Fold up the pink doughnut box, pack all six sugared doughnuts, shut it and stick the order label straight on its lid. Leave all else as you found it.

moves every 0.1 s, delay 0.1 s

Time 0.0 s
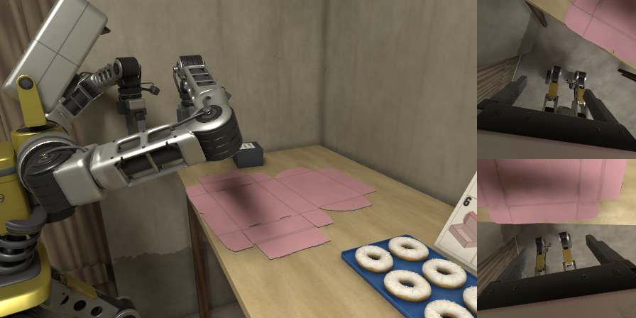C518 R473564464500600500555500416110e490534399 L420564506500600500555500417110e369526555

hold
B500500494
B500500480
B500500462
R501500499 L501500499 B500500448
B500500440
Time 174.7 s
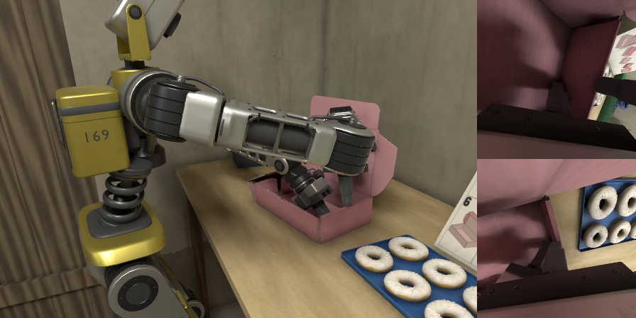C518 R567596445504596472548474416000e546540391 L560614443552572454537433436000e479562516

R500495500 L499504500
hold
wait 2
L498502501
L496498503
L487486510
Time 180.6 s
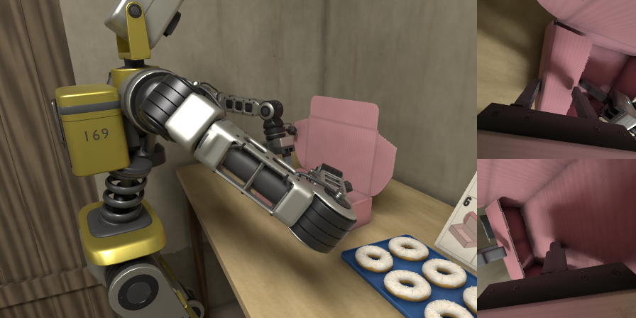C518 R543614473486572568537568436000e531563367 L533599496514596477548473417063e465539548

L504509503504499500504e506497497
L506511504506499500500
L506510504506499500490
L506511504506500502500
L506512505507500503491
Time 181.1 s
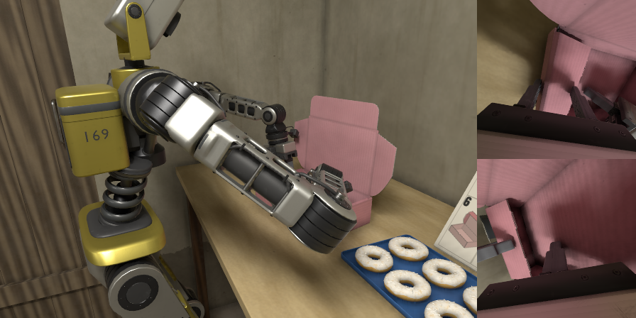C518 R543614473486572568537568436000e531563367 L535604498513598487549482415057e469538546

L506512507507500504500
L506512507506500504490
L504511508506500504500
L504509507506500503490
L503509509504500503488
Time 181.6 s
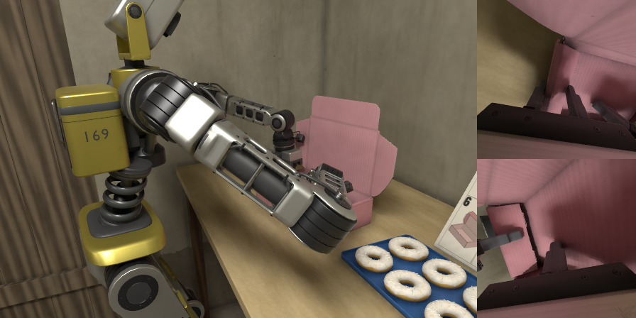C518 R543614473486572568537567436000e531563367 L537609502506600499550496414029e474539540

L503507508503500503490
L502505506
L501502504500500501491
L499501504
L499501504500500500493
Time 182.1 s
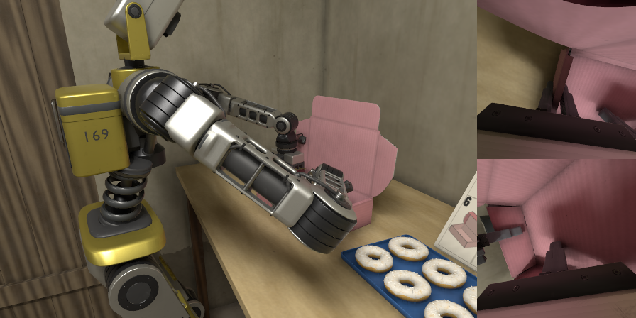C518 R543614473486572568537567436000e531563367 L538611505503600501550499413014e475539539

L499501504
L499501502501499501500
hold
L500501502500499500497
hold
R497501502
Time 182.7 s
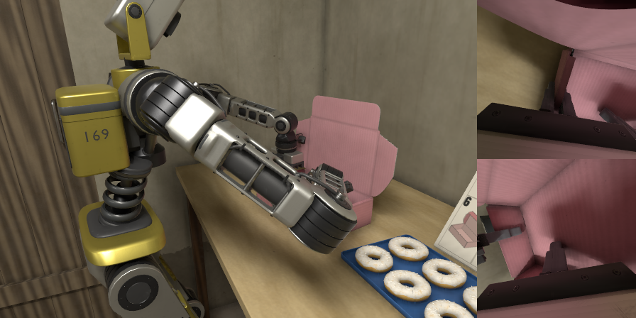C518 R543614473486572568537568436000e531563367 L537611505503600502550500413009e475539540

R494494506
R489490514
R485492522
R483496527
R482499528
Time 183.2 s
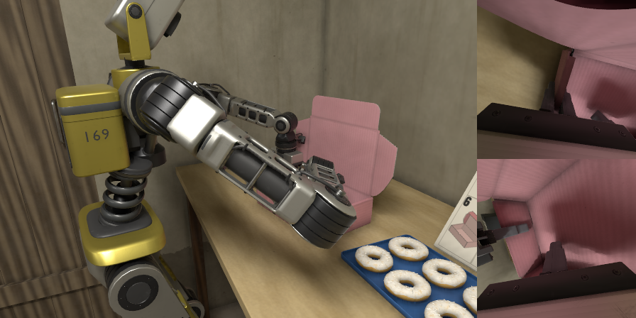C518 R538611482486573567537567436000e532564374 L537611506503600502550500413009e475539540

R482500528
R482500527
R486499521
R494499510
hold
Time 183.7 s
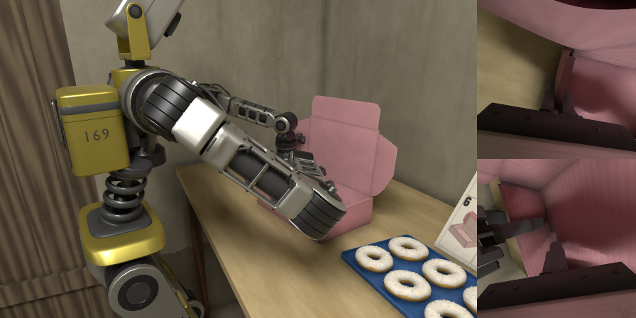C518 R531611493486573567537567436000e532567385 L537611506503600502550500413009e475539540

hold
hold
R496503506
R493506511
R494506511
R497505507
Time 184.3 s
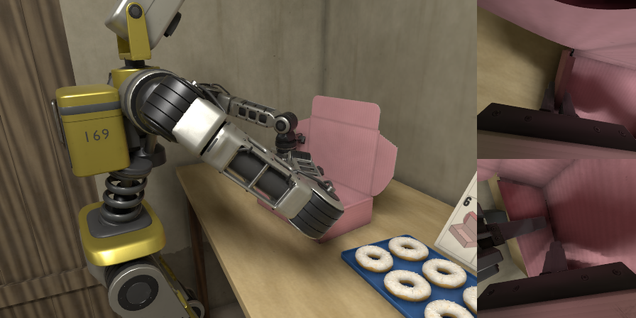C518 R529612496485573567537567436000e532569388 L537611506503600502550500413009e475539540

R499506503
R499507501
R499507501
R499504501 L500501500500500500511
hold
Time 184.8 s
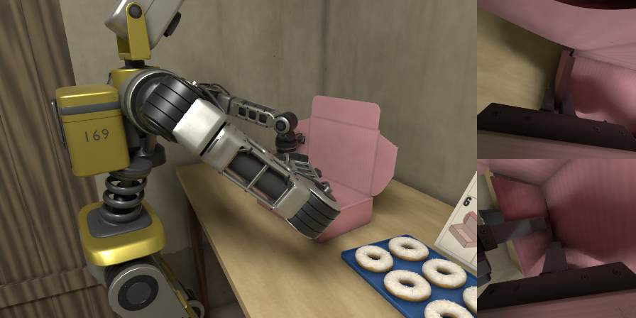C518 R529614497486572567537567436000e531569389 L537611506503600502550500413011e475539540

hold
hold
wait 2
L500497500
L500483500
L500468500
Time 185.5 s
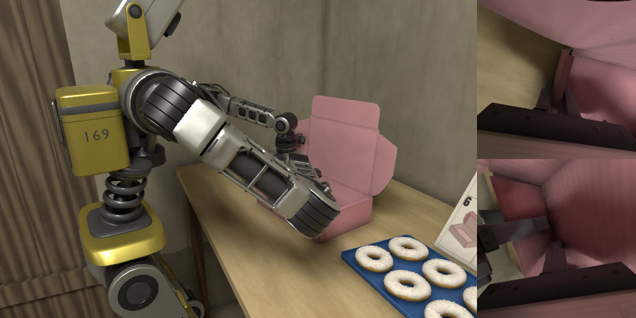C518 R529614498486572568537567436000e531569389 L537610506503600502550500413020e475538540

L501461500
L500464500501500501493e503480502
L498479498503500505500e509484495
L497494497505499510496
L496502496506499512500
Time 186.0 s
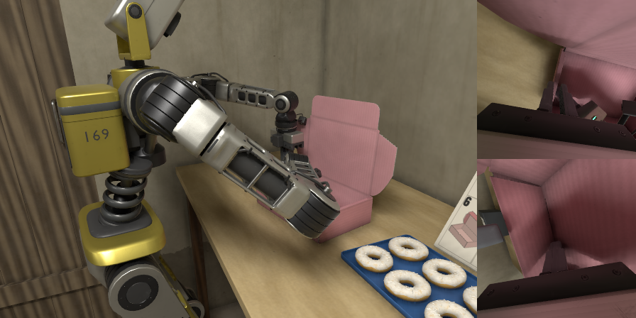C518 R529614498486572568537567436000e531570389 L537594505499600505550505414007e478530539

L496502496507499511492
L496502495507499511500
L497501495506499511500
L498500497504500507500
hold
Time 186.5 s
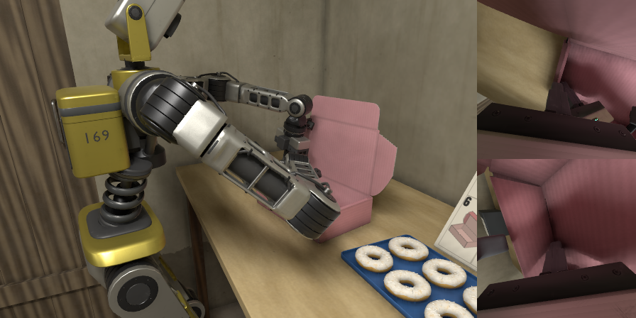C518 R529614498486572568537567436000e531570389 L535595503479596517549525416000e485530529

hold
hold
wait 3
L501501501
hold
L500501500
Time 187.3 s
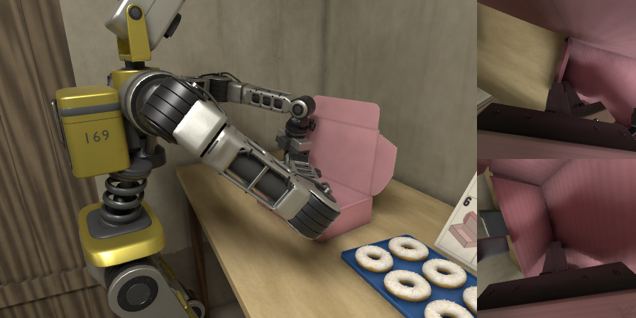C518 R529614498486572568537567436000e531570389 L535595503478596518548526416000e485530529

hold
hold
L501504500
L501508500
L501510500
L501510501
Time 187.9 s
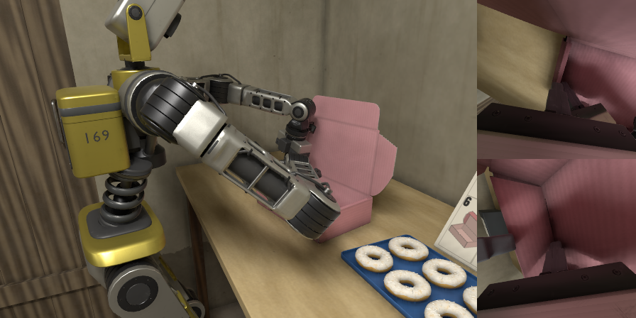C518 R529614498486572568537567436000e531570389 L535597503478596518548526416000e485531528

L500511501
L500513501
L500513501
hold
hold
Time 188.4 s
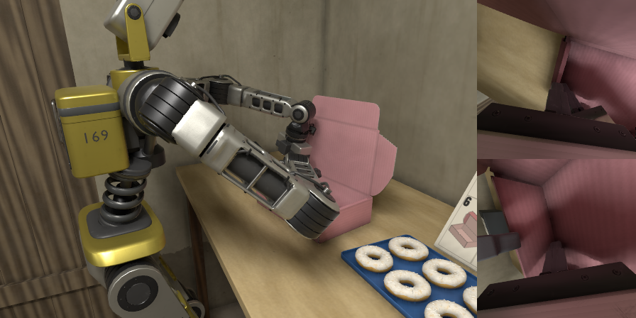C518 R529614498486572568537567436000e531570389 L535598503479596519548527417000e486532528

L500512501
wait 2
L500506501
L500500501
L499493501
L499488501
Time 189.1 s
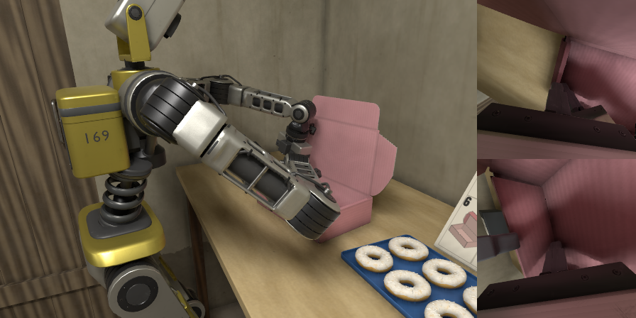C518 R529614498486572568537567436000e531570389 L535597503478596518548527416000e485531528

L500490500
hold
L500499500
hold
R500503499 L500498501499501500514
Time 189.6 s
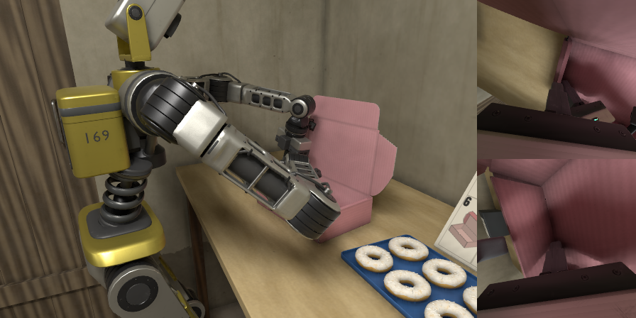C518 R529614498486572568537567436000e531570389 L535594503478596518548526416000e485530529

R501500498 L496492506496506498508
R502494494499500500514 L491483512493512495505e480488527
R505483484499500500507 L488478515491514493500e475486532
R507472475500500500508 L488477514491515494510
R507467471 L488478513491515494500
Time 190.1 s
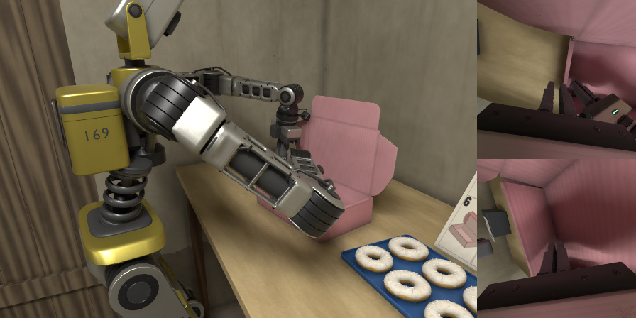C518 R530607491486573567537567435006e533566382 L530585509489599509532512406018e476525542

R507465473500500500504 L489477513491515494505
R506466472 L491478512492516495500
R505469472 L496480511494515496500
R503481482 L499488506497510498500
hold
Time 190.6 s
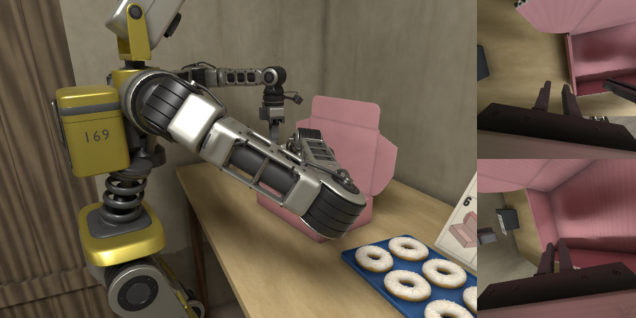C518 R532591478486573567537567435010e535557369 L527575514498600498507498400023e465522551

hold
R501500501
hold
R502499498499500500505 L500499501500501500504
R509498486495504501500 L502492504499507498500
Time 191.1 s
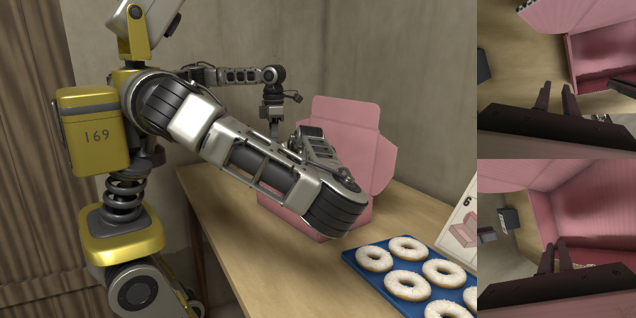C518 R533591477486573567537566435015e535557369 L527575514498600498506498400027e465522551

R518496472491508503505 L505484508498514497504
R522497465488510503500 L506479510498518497500
R524499464487510503506 L505479510498519497505
R524499464487511504500 L505479510498518497500
R523499464486511504505 L506479509498518497504e499489500
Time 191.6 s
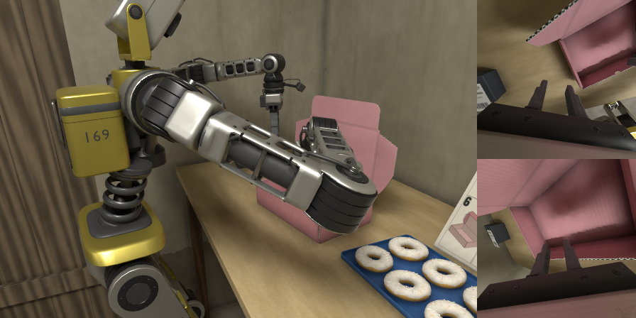C518 R543590460491585553520553418026e535549360 L530565519502600494475495403036e464519552

R522499463486511503500 L506479509499518497500
R522498462486511503506 L506479510499519497504
R523498463486511504500 L506480510498519497500
R523499464487511504500 L507481510498518497500
R522502468487512502500 L512486508498518498500
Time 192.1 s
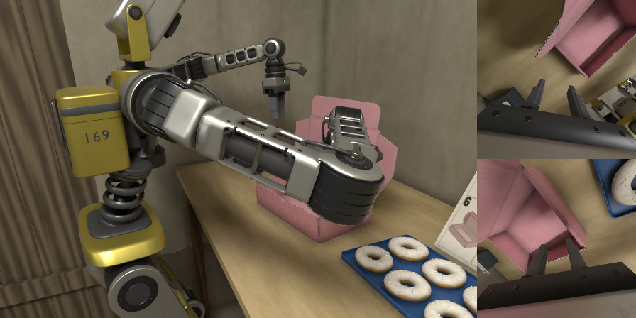C518 R554589439493595532498532405037e535543354 L534554524505599489444494418044e464515551

R522504473488512500500 L517490506499519499500
R522506476488513499500 L521493506499519500500
R520506477488514499504 L522492506499518499500
R518506477489514499500 L521493506499518498500
R519507477489513498500 L519494506500517498500
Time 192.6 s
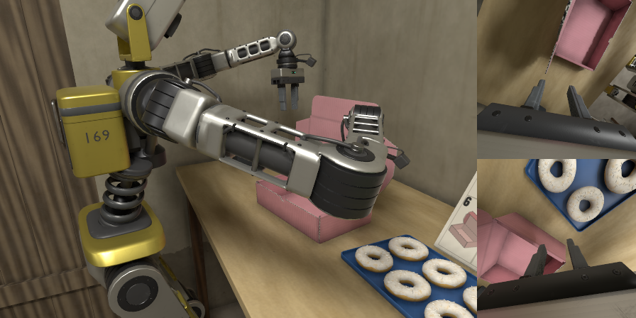C518 R565592425497599512474511404041e535541354 L544549527502599485419493442044e474512543

R520510477490513498500 L512496503500511499500
R518515479492512499500
R516524481495509499500 L500500500500501500500
R514531485498506499503
R509522491
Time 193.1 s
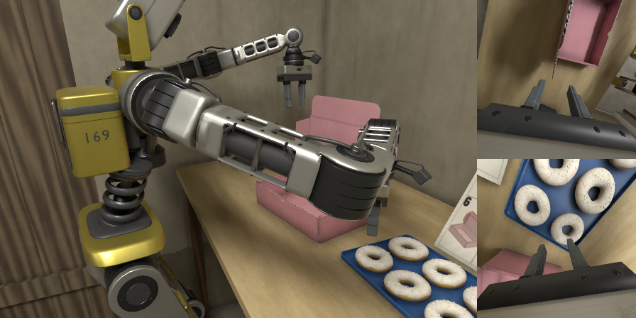C518 R574602414500600500456500410044e535542354 L547548528501599485413493450044e477511539

R503508497500501500494
hold
hold
R500500500
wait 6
R497506501
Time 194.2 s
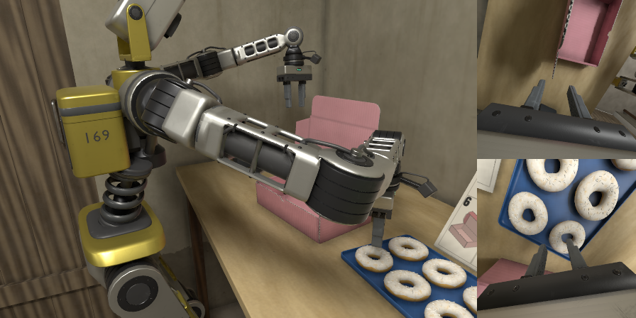C518 R574604414500600500456500410038e534543354 L547548528501599485414493450044e477511539

R495512501
R496515501
R498513501
R499508500
hold
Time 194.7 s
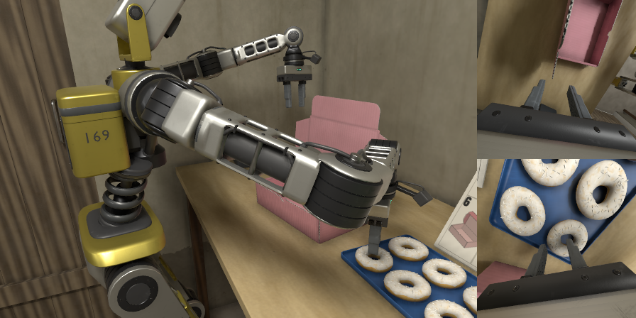C518 R573610414500600500456500410038e534545354 L547548528501599485414493450044e477511539

hold
hold
R501502501
R502504501
R502506501
R501507500
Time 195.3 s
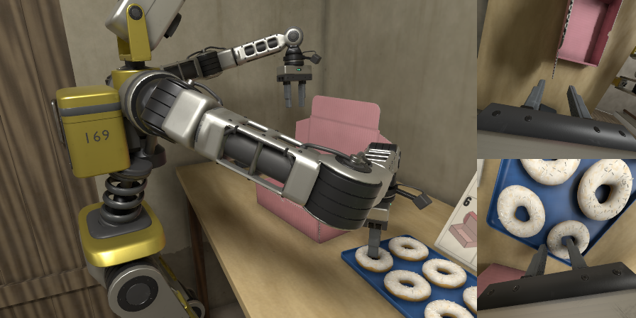C518 R573611414500600500455500410038e534546355 L547548528501599485414493450044e477511539

R500507500
R501505500
R501503500
hold
hold
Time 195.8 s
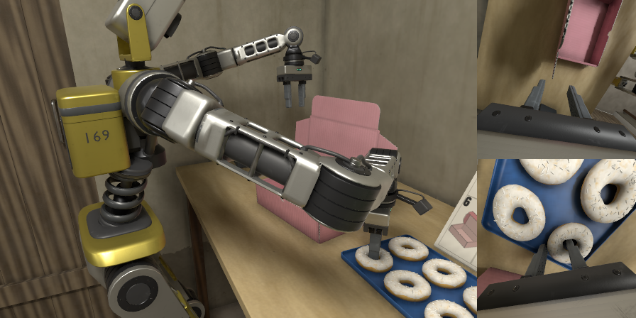C518 R574614414500600500456500410038e534546355 L547548528501599485414493450044e477511539

hold
R500500500500500500497
R500500500500500500496
hold
R500500500500500500497
hold
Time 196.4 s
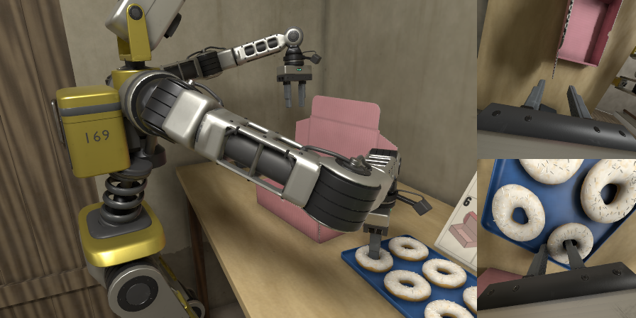C518 R574614414500600500456500410031e534546355 L547548528501599485414493450044e477511539

R500500500500500500497
hold
hold
hold
R500500500500500500497
R500500500500500500496
R500500500500500500509
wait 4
R500493500
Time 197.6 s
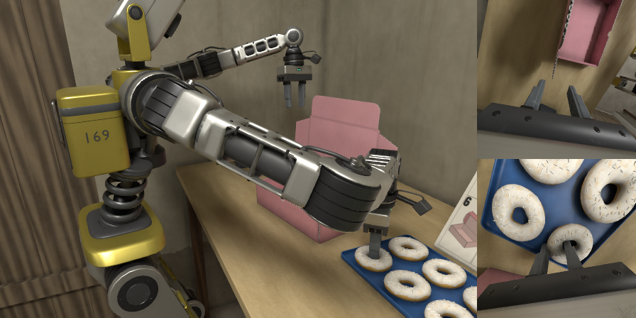C518 R574614414500600500456500410029e534546355 L547548528501599485414493450044e477511539

R500484500
R498470502e502486497
R495460505
R492462512
R489471519500501501500
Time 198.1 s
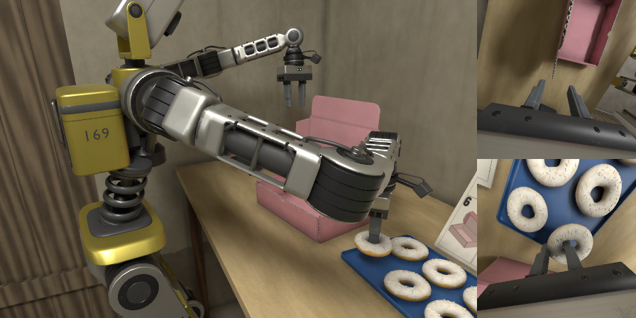C518 R572600416500600500455500410029e535541354 L547548528501599485414493450044e477511540

R486481530500502500500
R482488538500503500500
R480491542500503500500
R480492542500503500500
R479493541500503500500
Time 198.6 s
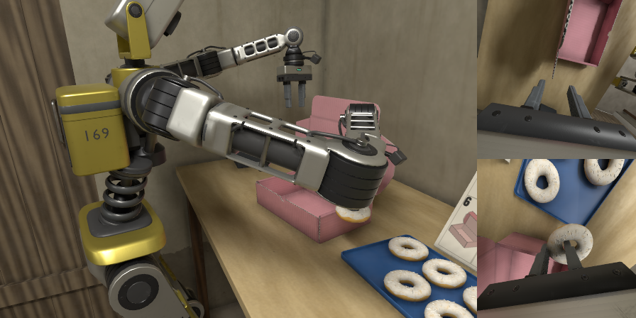C518 R564592434500600500452500412029e541543368 L547548528501599485414493450044e477511540

R478495540500503500500
R477498540500505500500
R476501540500506500500
R475503539500506500500
R475502539501507500500
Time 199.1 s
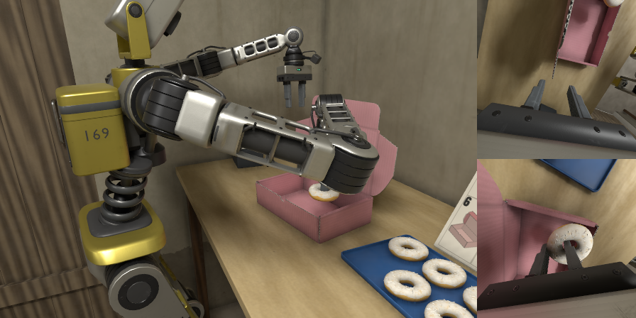C518 R553590456500600500444500417029e544546388 L547548528501599485414493450044e477511540

R476501538501507500500
R477501538500506500500
R477501539500506500500
R477501539500507500500
R476500540501507500500
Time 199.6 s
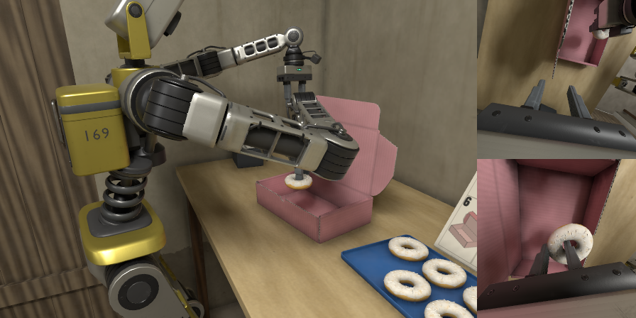C518 R541591478500600500434500424029e542548409 L547548528501599485414493450044e477511540

R478500539501506500500
R486500525
R495500508500501500500
hold
hold
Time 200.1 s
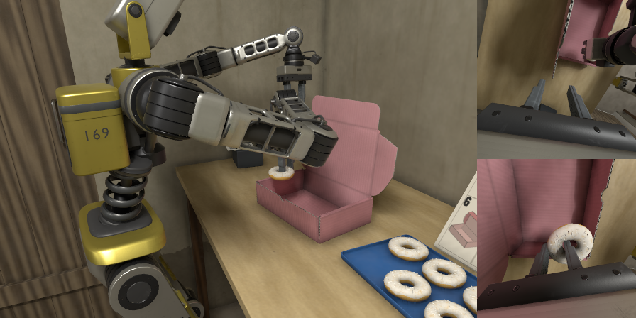C518 R534591491500600500429500429029e538547419 L547548528501599485414493450044e477511540

hold
hold
R500515500
R500529501
R500536501
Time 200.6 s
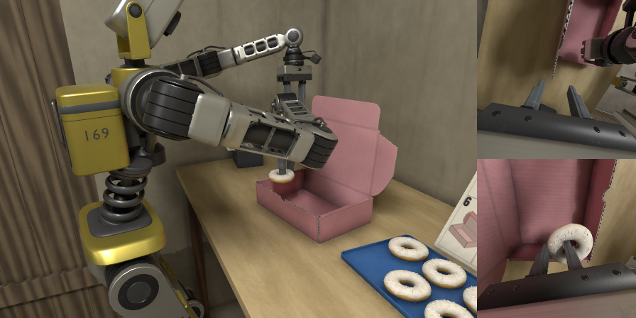C518 R534597491500600500429500429029e537550419 L547548528501599485414493450044e477511540

R500535500
R500531499
R499524500
R499516500e495510500
R499510500
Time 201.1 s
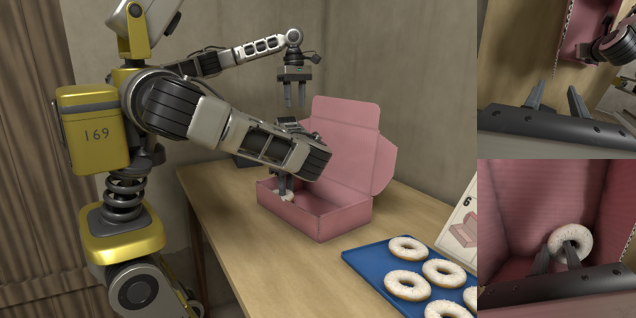C518 R534612491500600500429500429029e534556419 L547548528501599485414493450044e477511540

hold
hold
hold
R500500500500500500515
R500500500500500500510
hold
